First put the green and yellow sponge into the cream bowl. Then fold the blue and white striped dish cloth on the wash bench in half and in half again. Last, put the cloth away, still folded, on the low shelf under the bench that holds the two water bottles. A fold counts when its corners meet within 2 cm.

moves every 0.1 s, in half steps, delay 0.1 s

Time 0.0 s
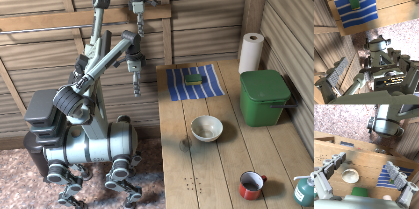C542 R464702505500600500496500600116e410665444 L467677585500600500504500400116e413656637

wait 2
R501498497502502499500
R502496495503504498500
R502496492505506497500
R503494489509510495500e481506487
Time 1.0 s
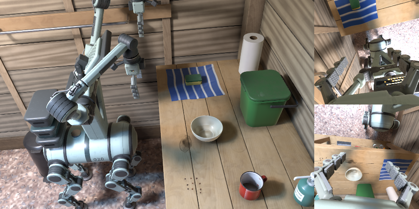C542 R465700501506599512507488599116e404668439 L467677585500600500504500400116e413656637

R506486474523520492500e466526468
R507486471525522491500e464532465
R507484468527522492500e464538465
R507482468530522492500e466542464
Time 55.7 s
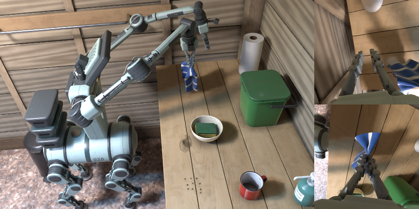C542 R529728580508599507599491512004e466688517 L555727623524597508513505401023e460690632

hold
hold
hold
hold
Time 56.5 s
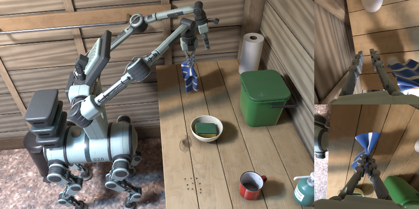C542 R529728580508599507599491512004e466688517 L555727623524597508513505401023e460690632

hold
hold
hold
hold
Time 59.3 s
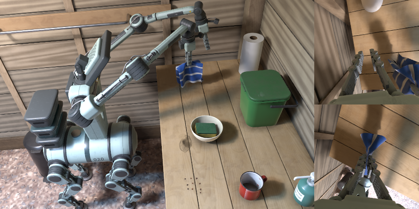C542 R526728585504598519522517404004e465685516 L555727623524597508513505401023e460690632

R493524488507520505500
R489546472511508503500
R486552462513502502500
R484550459515500503500
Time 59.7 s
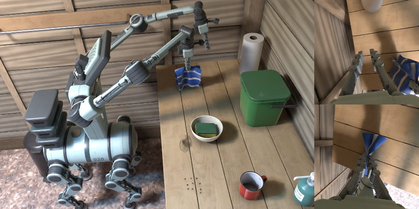C542 R524735581504597524512524404004e466684506 L555727623524597508513505401023e460690632

R482548455517500502500
R482546451518502504500
R485542449519502505500
R489542449518500504500e495524413
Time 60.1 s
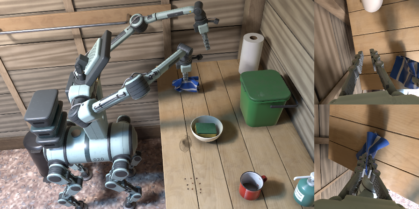C542 R520745571502593537511537408004e466686484 L555727623524597508513505401022e460690632

R494544448518500504500e493530419
R497544446518502504500e493538422
R501542444520502503500e491544423
R502540446520500503500
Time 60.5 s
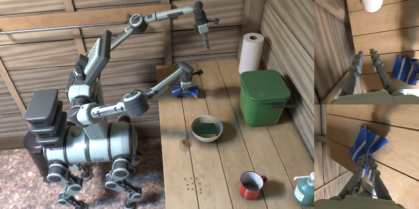C542 R519755559501586550509550414004e465693465 L555727623524597508513505401023e460690632

R501532453515500503500
R503524460511500503500
R502518462505500502500
R501516465505500502500
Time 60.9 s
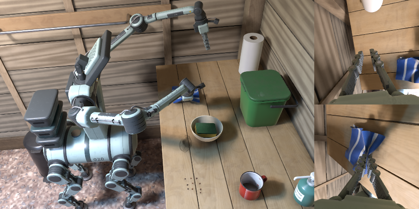C542 R520762548500580560508560420004e462703450 L555727623524597508513505401022e460690632

R500508479
hold
R500500500
hold
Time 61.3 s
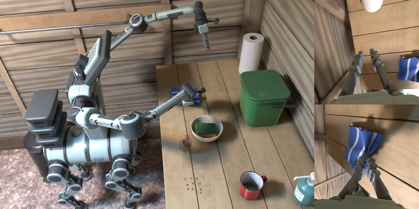C542 R519763545500579561508561421004e461705447 L555727623524597508513505401022e460690632

hold
L491502489501492502478
L483506478499482503500
L478508464497476502500
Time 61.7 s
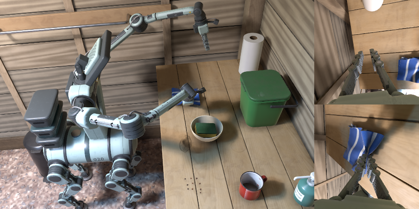C542 R520763545499579561508561421004e461705447 L554727621522597509517505402023e460690632

L472510458497470502500
L469510453496466505500
R500500500502502499500 L468512451496466505500
L469512453496466505500
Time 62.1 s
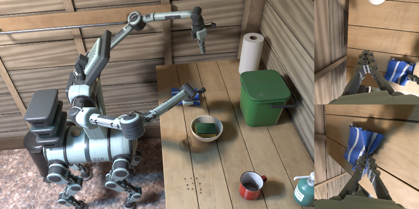C542 R520763545500579561507561421004e461705447 L547730610517598512543503410000e458686631

L470512455496466505500
L472516454496466505500
L473520456496466505500
L477522458494466506500
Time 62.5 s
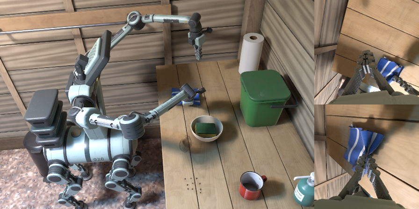C542 R520763545500579562507561421004e460705447 L541733601512598513562503422000e457685629

L483526461494466506500
L487532464495468503500e505500484
L489536465494468501500
L493536467494466501500
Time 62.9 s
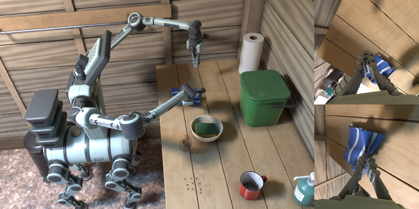C542 R520764545500579562507561421004e460705447 L537739593506599511580502441000e459685626

L497542470496466500500
L499546470496466500500
L500548472494466501500
L501548474494468501500
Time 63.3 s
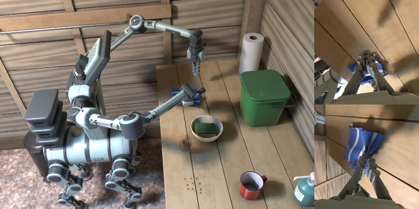C542 R520763545500579562507561421004e460705447 L537749586503600509593500464000e461687623

L502546476496470500500
L501536481496476500500
L499524487496484500500
L501512493497492499500
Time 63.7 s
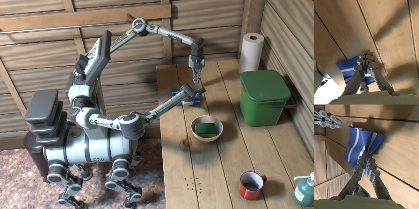C542 R520763545500579562507561421004e460705447 L537758581501600506599500484000e464691622

hold
L500500500500500500500
hold
L498500501500498500500
L493506499504494500500
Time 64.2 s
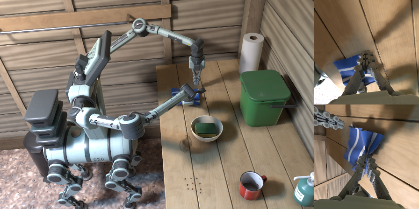C542 R520763545500579562507561421004e460705447 L537759580501600505599500487000e464692621

L486514496509490500500
L484520495509488500500e501500497
L486520496508488498500e504506503
L491518496504492500500e505510504
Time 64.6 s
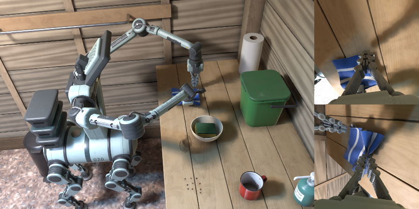C542 R520763545500579562507561421004e460705447 L534762580501599511600500495000e464691621

L495516496e507514505
L497518499
L500518500
L505510497
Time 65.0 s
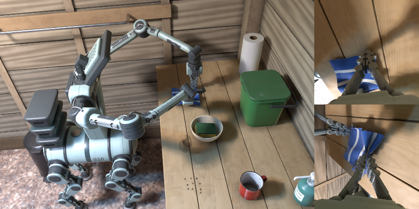C542 R520763545500579562507561421004e460705447 L533767579500599512600500497000e465694622

L510504494
L513504495
L511504496
L511504496
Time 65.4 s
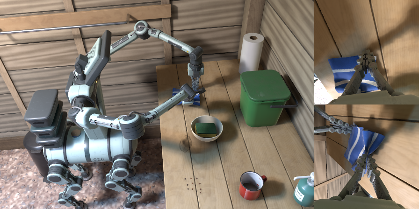C542 R520763545500579562507561421004e461705447 L535767578500599512600500497000e466695620

L513502495
L508494498
L504484503
L502482512
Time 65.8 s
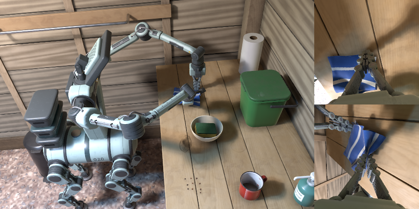C542 R520764545500579562507561421004e460705447 L537766578500599512600500497000e467696618

L502488520
L502496515
hold
hold
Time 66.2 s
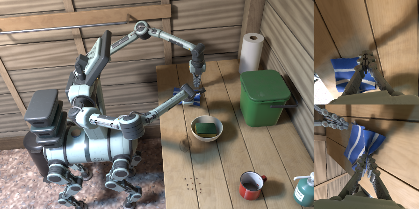C542 R520763545500579562507561421004e460705447 L537764581500599512600500497000e466695620

R499500498500498500500 L499498498500508500500
R498500497 L497496499499516498500
R497500495 L496492497499524498500
R497500495500498500500 L496492497499530498500
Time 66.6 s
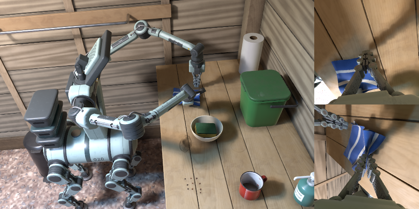C542 R519763545500579562508561422004e460705447 L537763581502599511599499489000e466695621

R496500493 L498492497499532498500
R496500493 L498492497499534498500
R498500492500498500500 L497490495497534499500
R498500492 L495492496497532499500
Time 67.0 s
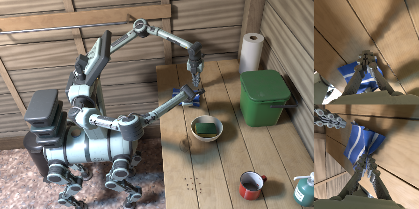C542 R519763543499579562509561422004e460705446 L536761580506599510593498464000e465694624

R496500493 L495492496499532498500e492494514
R496500493500498500500 L497492495498534497500e491492512
R496500493 L497494495496534497500
R497500495501498502500 L497496495497532499526
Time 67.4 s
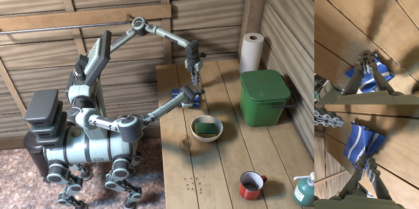C542 R518763542498579561510561422004e459706445 L536759579510599506580495441000e463693627

R497500495 L497494495497532499500
R498500492500498500500 L496494493497534499500
R498500492 L495498491496534500500
R498500492500498500500 L497498490496532500500
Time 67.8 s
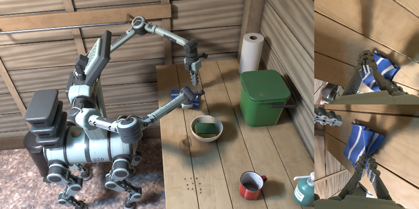C542 R517763540497579562511561422004e458707444 L535758577512599501562493422000e462694631

R497500495 L498498492494532501500
R497500495500498500500 L497500490494532501500
R496500493 L496502489494532501500
R498500492500498500500 L496500489494534501500
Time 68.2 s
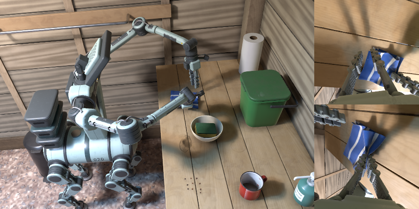C542 R517763539497579561512561422004e458707443 L534758575510599494541490409026e463696634

R499500494 L497502490494534501500
R497500495500498500500 L496502489493532499500e503508505
R496500493 L495502487494532501500e502506503
R498500492500498500500 L496500489494532501500
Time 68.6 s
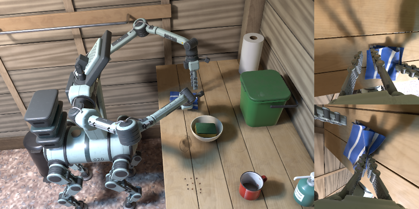C542 R516763537496579561513561422004e457707442 L533758572507599486516485402026e463699635

R499500494 L496502489494532501500
R499500494501498502500 L497502490496530500500
L497500490496522500500
R498500497 L497500495497514499500
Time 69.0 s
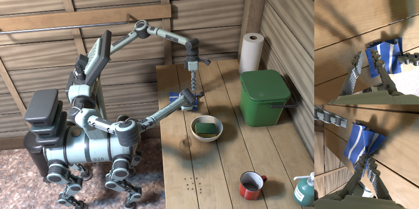C542 R515763536494579561514562422004e457707441 L532758570503598481493481402026e465702635

hold
R500500500 L500500500500502500500
hold
hold
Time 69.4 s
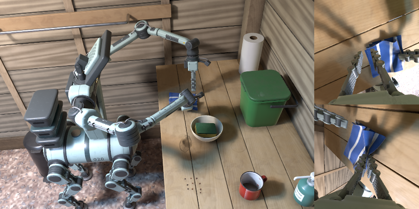C542 R515763536494579561514562422004e456708441 L532758570502598480488481403026e465703636

hold
L494512494502500503512
L490524490503500505500
L490526490503500505500
L492522493502500503500
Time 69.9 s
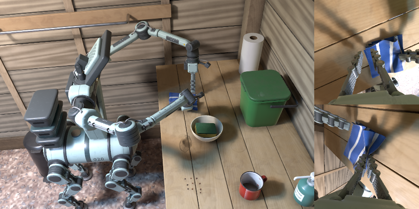C542 R515763536494579561514562422004e456708441 L531762568499598482489482402030e466704634

L495520496
L500518496
L502510492
L505504488
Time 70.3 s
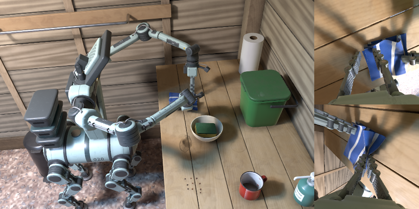C542 R515763536494579561514562422004e456708441 L530766567498598482489482402038e467705634

L506502485
L505502484
L503502485
L503502485
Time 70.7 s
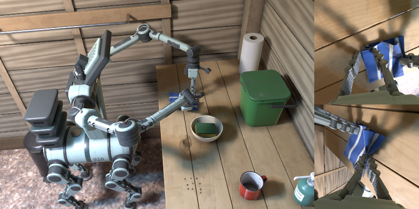C542 R515763536494579561514562422004e456708441 L531766564498598483489482402038e468706630

L505502484500500500500
L506502485
L504502491
hold
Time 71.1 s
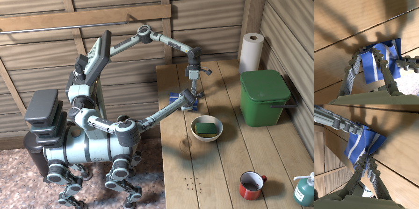C542 R515763536494579561514562422004e456708441 L532766561498599483489483402038e469706628

hold
L498500513
L497496523e493490516
L498488524503494501500
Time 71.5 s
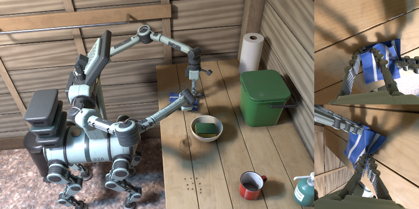C542 R515763536494579562514562422004e456708441 L531766562498599483489483402038e468705629

L500482516504486500497
L503476510507476501500
L507474508510470501500
L507482501510468501500
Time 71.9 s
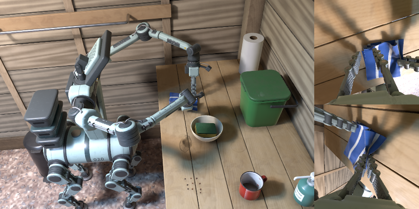C542 R515763536494579561514562422004e456708441 L532761566500599487503487401038e467701628

L506490499510466501500
L506494499508466502500
L506494499508466502500
L506494499508466502500
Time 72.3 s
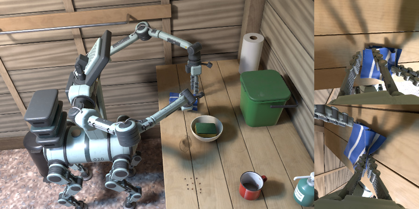C542 R515763536494579561514562422004e456708441 L533759566501600493526493404035e467699624

L505496497508470502500
L505496497505476502500
L503498498504482500500
hold
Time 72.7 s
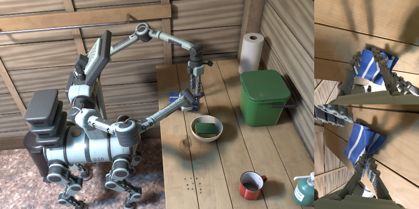C542 R515763536494579561514562422004e456708441 L534758565500600499547499412035e468698619

hold
L500500500500500500500
hold
L500502500
L503514501500498500500
L508526502500496500500
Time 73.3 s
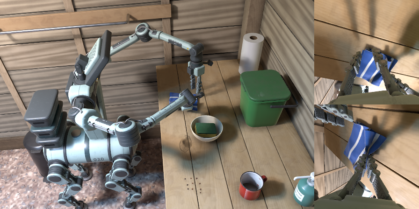C542 R515763536494579561514562422004e456708441 L534758565500600500551500414035e468698618

L508530502500496500500
L505526502500496500494
L503516501e501502497
L500508500
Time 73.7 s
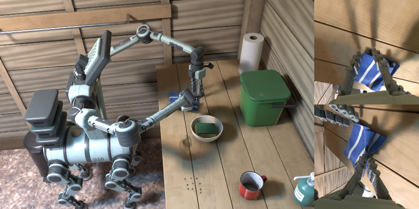C542 R515763536494579561514562422004e456708441 L536764565500600500554500416035e469700618

L497500499
L496500500
L498506501
L500510500
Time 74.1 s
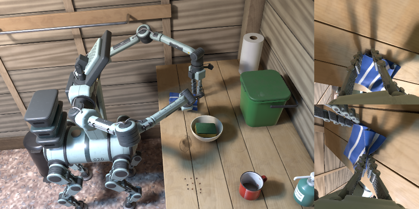C542 R515763536494579561514562422004e456708441 L535765565500600500554500416029e469700618

L500510500
L500510500
hold
hold
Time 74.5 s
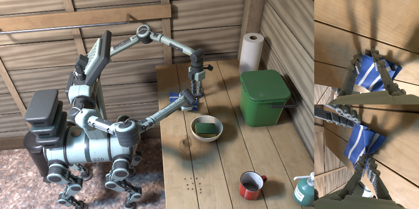C542 R515763536494579561514562422004e456708441 L535766565500600500554500416029e469701619

hold
hold
L499506503500500500494
L499506503500500500490
L497506504500500500490
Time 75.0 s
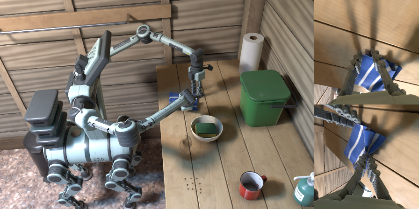C542 R515763536494579561514562422004e456708441 L535766566500600500554500416029e469701619

L497508504500500500490
L497508506
L497508504501500502490
L497508504
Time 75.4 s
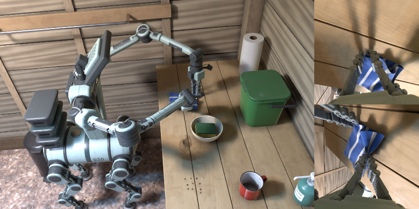C542 R515763536494579561514562422004e456708441 L535767566500600499554499416019e469701620

L497508504
L497508504500500500493
hold
hold
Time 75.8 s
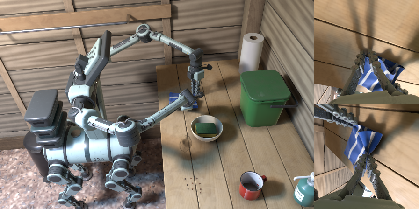C542 R515763536494579561514562422004e456708441 L534767567500600499554499416012e468701621

hold
hold
R500500500500500500516
hold
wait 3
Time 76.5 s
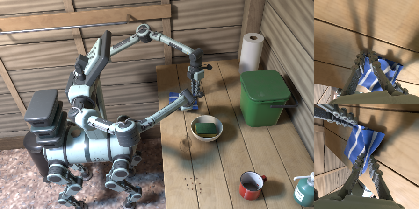C542 R515763536495579561514562422019e456708441 L534767567500600499554500416012e468701621

hold
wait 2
R502490495
R504474482e490486494
R509466492497504499500
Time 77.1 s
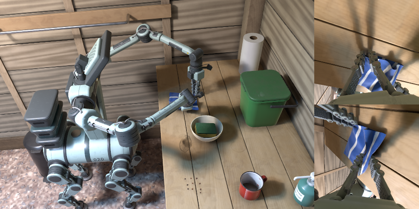C542 R515761535494579561514562422020e455707440 L534767567500600499554500416012e469700621

R514472522492512502500
R519482547488518507500
R522488556488520507500
R518498561490516503500
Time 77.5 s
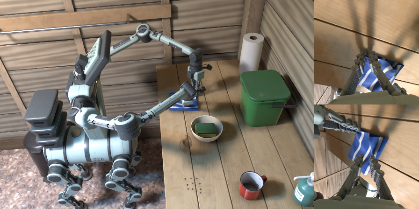C542 R519756540498582557504557418020e459699449 L534767567500600499554500416012e469700621

R515508560
R512518550
R508526535
R503528514
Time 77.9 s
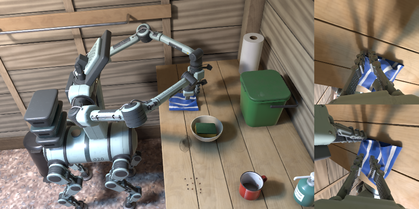C542 R522757551500584554499554416020e464698457 L534767567500600499554500416012e469700621

R501526493498502501500
R499518478496502500500
R498508471493502499500
R499500469491502500500e487484493
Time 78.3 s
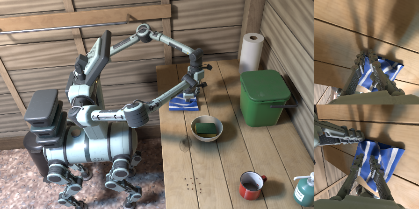C542 R522763550500586552499552414020e464699456 L534767567500600499554500416012e469700621

R499500469491502500500e487484493
R499502469491502500500e489488492
R498502467491500500500
R496502468491500500500
